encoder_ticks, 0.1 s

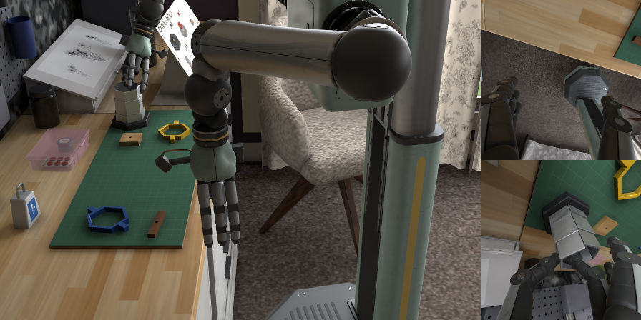R joints 111 84 -124 83 -51 21 -15, 539 -557 132, 42 29 -86, -36 92 14, 0, tips 0 -9 144, 23 78 145, 0 6 146, -23 79 145. L joints 138 69 -131 133 -82 14 -120, 379 340 216, 0 0 -100, 0 -100 0, 126, tips 0 76 145, 23 -74 147, 0 -74 147, -23 -74 147. Torso joints 683. Base. Camera 470 1270 841, -13 -86 -49, -99 17 -3
3311,3008,640,2997,1464,2283,1880,0,0,-9,144,23,78,145,0,6,146,-23,79,145,3615,2828,554,3566,1113,2211,680,126,0,76,145,23,-74,147,0,-74,147,-23,-74,147,683,0,0,2048

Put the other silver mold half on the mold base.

3309,3009,640,2998,1466,2284,1880,0,0,10,134,23,78,145,0,-22,128,-23,79,145,3615,2829,554,3566,1113,2210,680,126,0,76,145,23,-74,147,0,-74,147,-23,-74,147,683,0,0,2048
